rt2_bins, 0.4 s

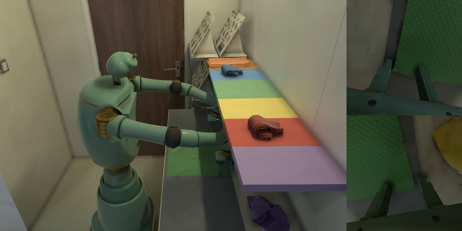R 639 -233 865, -3 0 -100, 100 0 -3, 46. L 635 150 865, -3 0 -100, -100 0 3, 42. Base. Camera 421 -1240 1767, -4 87 -49, 100 2 -3

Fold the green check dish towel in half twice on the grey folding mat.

0 124 128 129 127 127 128 172 124 128 128 128 128 128 186 128 128 128
